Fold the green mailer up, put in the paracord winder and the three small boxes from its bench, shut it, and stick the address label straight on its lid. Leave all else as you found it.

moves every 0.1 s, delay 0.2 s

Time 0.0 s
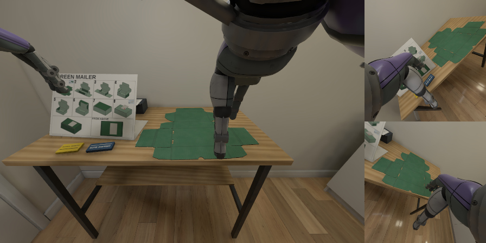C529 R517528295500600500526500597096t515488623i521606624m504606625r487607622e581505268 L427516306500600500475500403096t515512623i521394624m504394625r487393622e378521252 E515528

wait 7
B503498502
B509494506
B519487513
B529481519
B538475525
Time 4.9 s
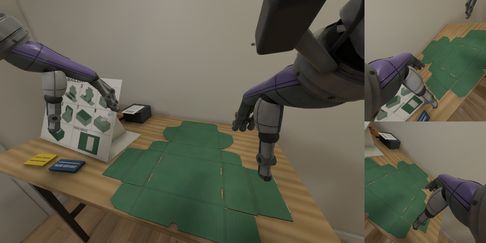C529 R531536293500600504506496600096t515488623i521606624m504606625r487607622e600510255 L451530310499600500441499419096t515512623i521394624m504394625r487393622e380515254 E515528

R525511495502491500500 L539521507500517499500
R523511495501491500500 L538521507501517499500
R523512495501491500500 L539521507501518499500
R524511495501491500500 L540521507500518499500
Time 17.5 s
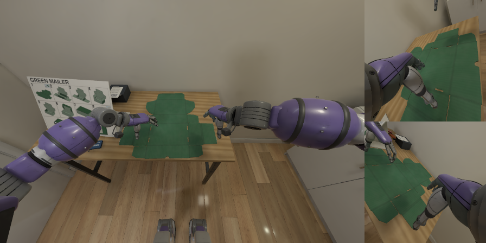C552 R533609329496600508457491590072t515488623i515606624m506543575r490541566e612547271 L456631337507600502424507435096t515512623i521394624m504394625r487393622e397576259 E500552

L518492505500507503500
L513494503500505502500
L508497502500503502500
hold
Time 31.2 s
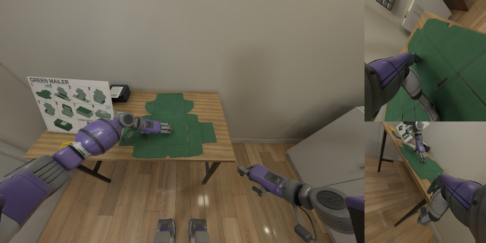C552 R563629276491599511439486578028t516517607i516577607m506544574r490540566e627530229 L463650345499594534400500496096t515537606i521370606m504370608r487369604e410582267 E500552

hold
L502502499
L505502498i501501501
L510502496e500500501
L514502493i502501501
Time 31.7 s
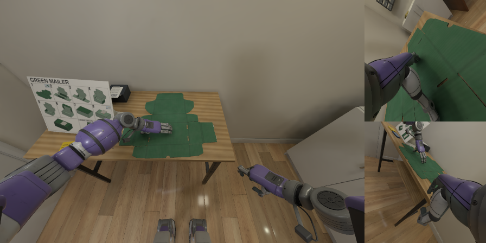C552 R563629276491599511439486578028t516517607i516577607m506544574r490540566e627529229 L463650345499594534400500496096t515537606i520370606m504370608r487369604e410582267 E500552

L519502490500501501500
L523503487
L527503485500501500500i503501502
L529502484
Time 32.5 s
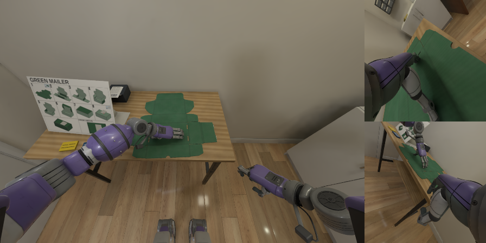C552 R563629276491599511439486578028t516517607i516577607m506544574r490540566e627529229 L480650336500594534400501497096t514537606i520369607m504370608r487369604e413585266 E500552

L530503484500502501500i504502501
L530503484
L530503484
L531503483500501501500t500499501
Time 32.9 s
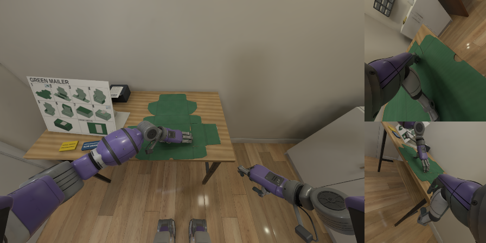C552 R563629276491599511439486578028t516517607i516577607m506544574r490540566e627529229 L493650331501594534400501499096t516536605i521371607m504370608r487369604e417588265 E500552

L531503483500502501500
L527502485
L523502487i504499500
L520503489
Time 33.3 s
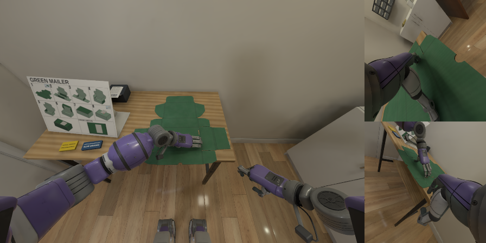C552 R563629276491599511439486578028t516517607i516577607m506544574r490540566e627529229 L505650325501594534400501500096t515536606i521371608m504370608r487369604e423592264 E500552

L515503492i503499499
L511503493
L506503496
L503502498499501501500i502499500
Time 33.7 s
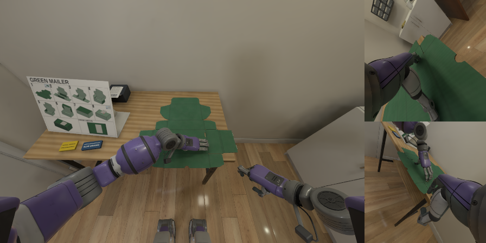C552 R563629276491599511439486578028t516517607i516577607m506544574r490540566e627529229 L512650321501594534400501500096t515536606i522371607m504370608r487369604e428594264 E500552

L501502499t501500501
Li501499500
hold
L500501500
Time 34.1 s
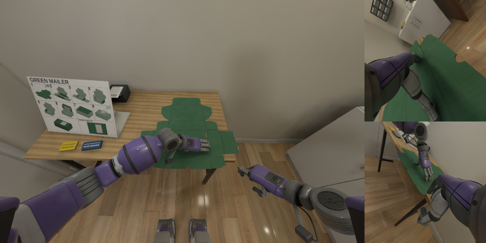C552 R563629276491599511439486578028t516517607i516577607m506544574r490540566e627529229 L513650320501594534400501501096t515536606i522370607m504370608r487369604e429595264 E500552

L497498501500500501500
L495494502500499501500i501499499
L494491504t499500500
L489491507i499500500
L476495513i498501500
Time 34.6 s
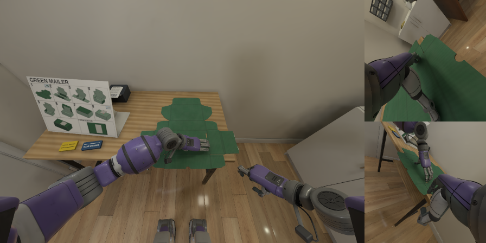C552 R563629276491599511439486578028t516517607i516577607m506544574r490540566e627529229 L512649321500594533400500501096t516536607i523370607m504370608r487369604e428594264 E500552

R500500500 L466499518
L461501521t500500499
L461501522
L460501522
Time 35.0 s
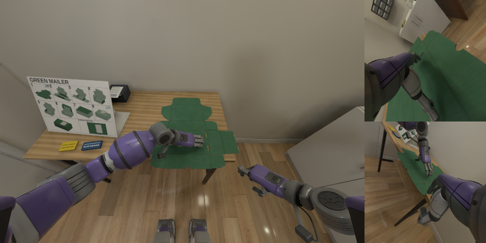C552 R563629276491599511439486578028t516517607i516577607m506544574r490540566e627529229 L503646325500594534400500500096t515536607i521371607m504370608r487369604e423591265 E500552

L462501521
L460501521
L460500521
L460501521
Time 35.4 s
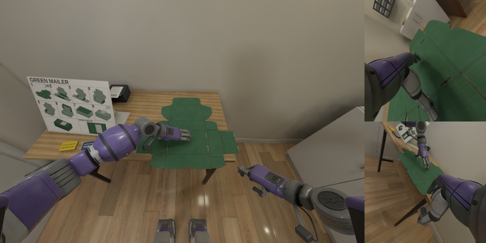C552 R563629276491599511439486578028t516517607i516577607m506544574r490540566e627529229 L487646334500594534400500500096t515536606i521371607m504370608r487369604e415586267 E500552

L467502518
L482506510
L494508503
L500509500
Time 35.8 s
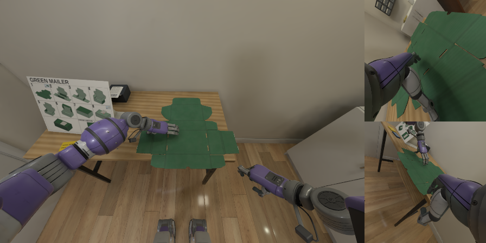C552 R563629276491599511439486578028t516517607i516577607m506544574r490540566e627529229 L471647343500594534400500500096t515536606i521371607m504370608r487369604e411582268 E500552

L500508500
L500505500
hold
Lt500500501i501501502
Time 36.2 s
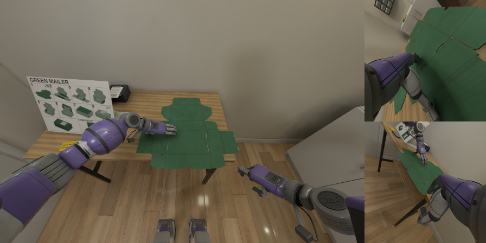C552 R563629276491599511439486578028t516517607i516577607m506544574r490540566e627529229 L470650344501594534400500500096t515536606i521370606m504370608r487369604e412583269 E500552

hold
L501503499
L504503498
L507503497i501502502
L510503495
L512503493t501500500i502502501
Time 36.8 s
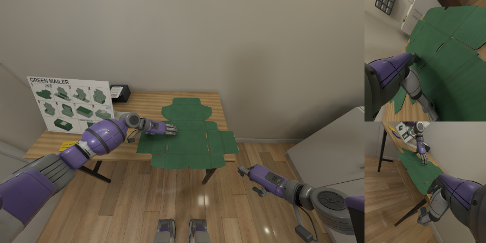C552 R563629276491599511439486578028t516517607i516577607m506544574r490540566e627529229 L470650344501594534400501500096t514536606i520369607m504370608r487369604e412583269 E500552

L514503491500500501500t502500500i503502501
L515503491
L515503491i504501501
L515503491
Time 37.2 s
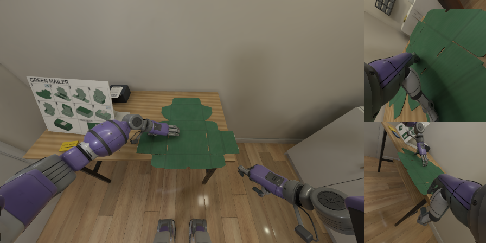C552 R563629276491599511439486578028t516517607i516577607m506544574r490540566e627529229 L474650342501594534400501500096t514537606i519370607m504370608r487369604e413584268 E500552

L515503490i504501501
L515503490i504501501
L514503491
L515503491i504501501
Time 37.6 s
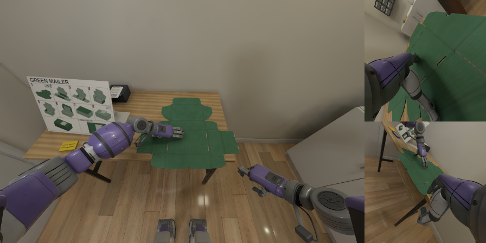C552 R563629276491599511439486578028t516517607i516577607m506544574r490540566e627529229 L480650338501594534400501500096t515537606i520370607m504370608r487369604e414585267 E500552

L515503490
L515503490
L515503491
L515503491
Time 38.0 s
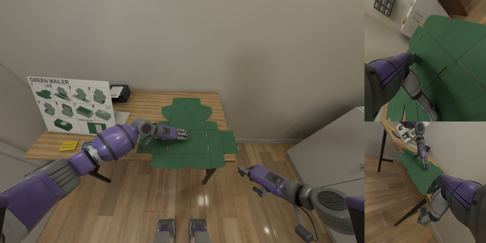C552 R563629276491599511439486578028t516517607i516577607m506544574r490540566e627529229 L485650335501594534400501500096t515537606i521370607m504370608r487369604e416587267 E500552

L515503490
L513503491
hold
L503503497
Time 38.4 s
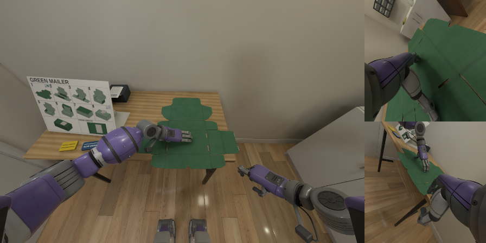C552 R563629276491599511439486578028t516517607i516577607m506544574r490540566e627529229 L491650332501594534400501500096t515537606i522370607m504370608r487369604e418588266 E500552

L501503498
Lt502499501
R495503503502501501500 Li502501502
R482511509505501504500
R470519514508501506500
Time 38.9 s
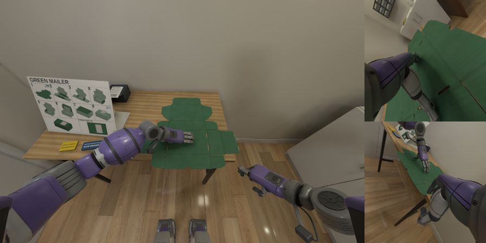C552 R563629276491599511439486578028t516517607i516577607m506544574r490540566e627529229 L493650331501594534400501500096t515537606i522370607m504370608r487369604e419589266 E500552

R465522516510501507500
R465522516510502507500e489546522 Li502502501
R465522516510502507500
R464521516510502507500
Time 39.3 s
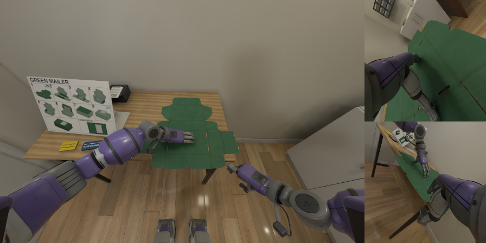C552 R552635281484596521442474577028t516517607i516577607m506544574r490540566e625543235 L493650331501594534400501500096t515537606i521370607m504370608r487369604e419589266 E500552

R463522515510501507500 Li502502501
R468520515509501506500
R478515513506501504500
R487509512503501502500 Lt501499501
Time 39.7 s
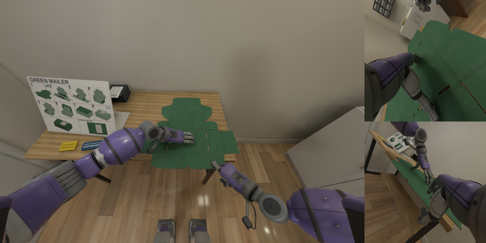C552 R537644288475590535447457573028t516517607i516577607m506544574r490540566e618562243 L493649331501594534400501500096t515537606i521370607m504370608r487369604e419589266 E500552

R491506511502500502500
R490506511503500502500
R490507510503500502500e490510509
R491506510502500501500
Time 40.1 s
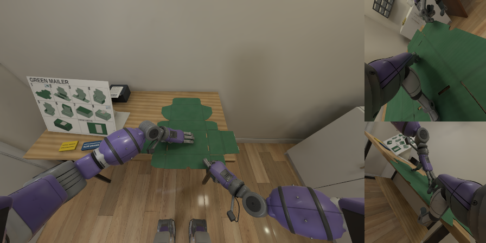C552 R529649294471587541450450571028t516517607i516577607m506544574r490540566e612571246 L493650331501594534400501500096t515536606i521370607m504370608r487369604e419589266 E500552

R493503511
R495501510500500500500 Li502503502
R496499510
R497499511
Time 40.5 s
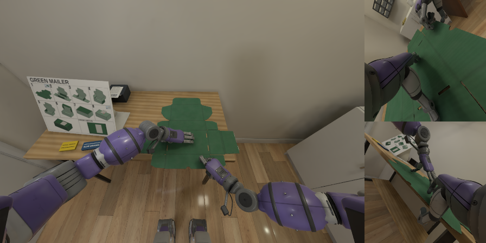C552 R526651298470585543451447569028t516517607i516577607m506544574r490540566e608575249 L493650331501594534400501500096t515536606i521370607m504370608r487369604e419589266 E500552

R497500511 Lt500499500
R497500509
hold
R499500501 Lt501499501
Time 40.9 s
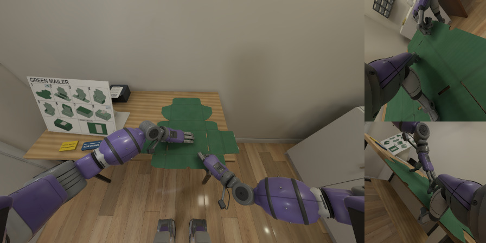C552 R524651303470585544451447569028t516517607i516577607m506544574r490540566e607576251 L493650331501594534400501500096t515537606i521370607m504370608r487369604e419589266 E500552

hold
Rt499500500
R500499500
R500497500 Li501503502
R501494501
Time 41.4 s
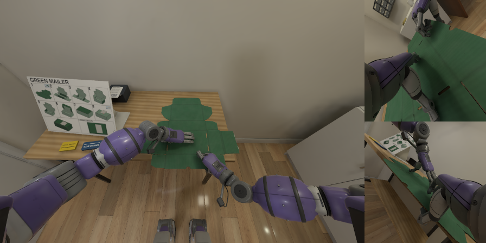C552 R523651304470585544451447569028t516517607i516577607m506544574r490540566e607576251 L493650331501594534400501500096t515536606i521370607m504370608r487369604e419589266 E500552

R500491502498502499500t500500499
R500489503497503498500 Lt501499501
R500488503496503497500 Li502502503
R500487504496503497500
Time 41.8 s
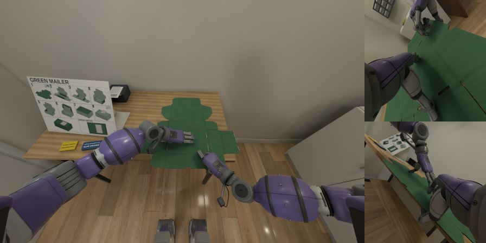C552 R524649304471585543452448570029t516517607i516577607m506544574r490540566e608575251 L493650331501594534400501500096t515536606i521370607m504370608r487369604e419589266 E500552

R500487505496503498500
R500488506496503498500t499500499 Li503503502
R500488508496503498500
R500489509496503498500t499501499
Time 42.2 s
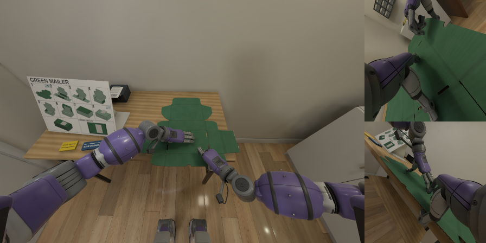C552 R524644305475589539453453575029t516516607i516577607m506544574r490540566e609572252 L493649331501594534400501500096t515536606i520370607m504370608r487369604e418589266 E500552

R500489510496504497500
R500490511496504497500 Lt502499502i505504503
R499490512496503498500t499502499
R500492511497502498500 Li506504503
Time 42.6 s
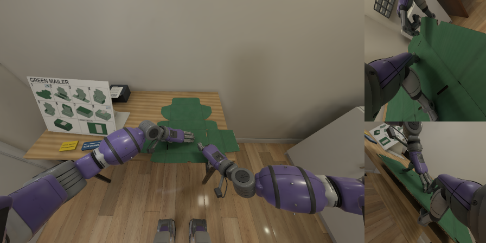C552 R524640308480591536456459580030t516515607i516577607m506544574r490540566e609570255 L493649332501594534400501500096t514537606i519370607m504370608r487369604e418589266 E500552

Li507504502
hold
R499499501500501500500t500502498
Rt500503498 Lt502499500i506504503
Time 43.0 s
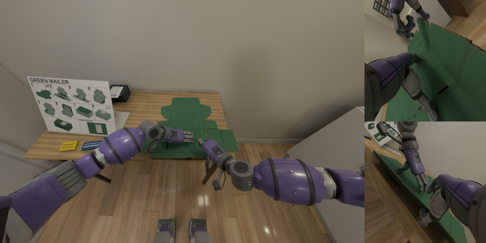C552 R525638311483593532457464583030t516516607i516577607m506544574r490540566e609569258 L493649332501594534400501499096t515536606i519370607m504370608r487369604e419589266 E500552

hold
R500498503 L499506498
R501498507499500499500 L499507497t503499501i506504504
R501497511497501499500 L499508497
